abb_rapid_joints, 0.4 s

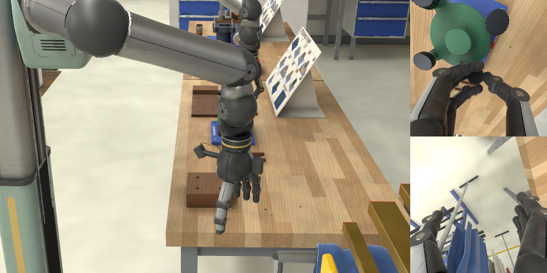R joints 105 66 -124 103 -67 2 61, 477 -413 191, 1 2 -100, 43 90 3, 122, tips 0 -71 144, 23 69 147, 0 69 147, -23 69 147. L joints 95 49 -121 85 -62 5 -38, 555 367 147, 0 -1 -100, 96 27 0, 20, tips 0 15 144, 23 -1 140, 0 -23 148, -23 2 140. Torso joints 917. Base. Camera 416 -1407 806, 0 91 -41, 100 1 1
T_ROB_R: MoveAbsJ [104.9,65.8,-124.5,102.8,-66.8,2.0,61.0], vmax, fine, tool0;
T_ROB_R: g_MoveTo 122.3;
T_ROB_R: Set_thumb [0.0,-70.6,144.4];
T_ROB_R: Set_index [23.0,68.6,146.7];
T_ROB_R: Set_middle [0.0,69.3,147.1];
T_ROB_R: Set_ring [-23.0,68.7,146.7];
T_ROB_L: MoveAbsJ [94.6,48.6,-121.1,85.2,-62.3,5.4,-37.6], vmax, fine, tool0;
T_ROB_L: g_MoveTo 20.3;
T_ROB_L: Set_thumb [0.0,14.6,143.5];
T_ROB_L: Set_index [23.0,-0.8,139.9];
T_ROB_L: Set_middle [0.0,-23.3,147.5];
T_ROB_L: Set_ring [-23.0,1.8,139.7];
Set_torso [916.5];
Set_base [0.0,0.0,0.0];

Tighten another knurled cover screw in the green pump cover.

T_ROB_R: MoveAbsJ [105.0,65.9,-124.5,103.0,-67.0,2.0,61.0], vmax, fine, tool0;
T_ROB_R: g_MoveTo 122.4;
T_ROB_R: Set_thumb [0.0,-70.5,144.5];
T_ROB_R: Set_index [23.0,69.4,147.1];
T_ROB_R: Set_middle [0.0,69.3,147.0];
T_ROB_R: Set_ring [-23.0,68.6,146.8];
T_ROB_L: MoveAbsJ [97.6,47.5,-126.5,87.1,-59.2,6.5,-86.1], vmax, fine, tool0;
T_ROB_L: g_MoveTo 5.5;
T_ROB_L: Set_thumb [0.0,-12.8,128.6];
T_ROB_L: Set_index [23.0,-0.5,139.5];
T_ROB_L: Set_middle [0.0,5.7,136.5];
T_ROB_L: Set_ring [-23.0,1.8,139.8];
Set_torso [915.5];
Set_base [-0.1,-0.2,0.0];
